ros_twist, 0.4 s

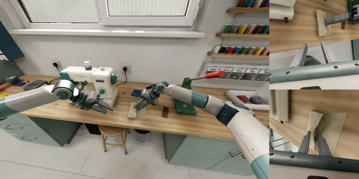R 626 49 42, 0 60 -80, 0 -80 -60, 24. L 505 220 131, 30 -52 -80, 1 -84 55, 49. Base. Camera 141 12 588, 79 9 -61, 11 -99 0

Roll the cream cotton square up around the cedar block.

right_twist: {linear: {x: 0.019, y: 0.012, z: 0.054}, angular: {x: -0.78, y: 0.00, z: 0.00}}
right_gripper: {position: 0.052}
left_twist: {linear: {x: 0.105, y: -0.075, z: -0.071}, angular: {x: -0.28, y: -0.02, z: 0.01}}
left_gripper: {position: 0.052}
cmd_vel: {linear: {x: 0.000, y: 0.000}, angular: {z: 0.000}}
